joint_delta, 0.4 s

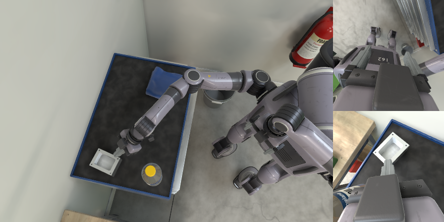R joints 99 34 -91 54 75 -58 28, 724 -328 101, 69 -4 -72, -7 -100 -1, 0. L joints 152 -3 -98 70 -28 100 -105, 274 -55 293, 0 0 -100, 0 -100 0, 94. Torso joints 353. Camera 655 -55 1070, -20 -31 -93, -84 54 0

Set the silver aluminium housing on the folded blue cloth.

R480398515347506524457501 L500500500499500500500500
